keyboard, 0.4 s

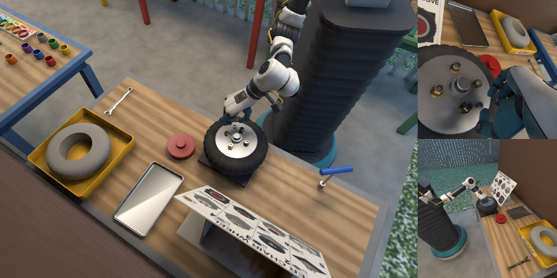R 83 753 512, 0 100 -1, -97 0 -23, 12, tips 18 28 106, 18 66 108, 6 43 74, -10 40 66, -21 39 59. Base. Camera 887, -1 86 51, 100 1 0

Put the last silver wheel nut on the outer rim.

> f11 e1
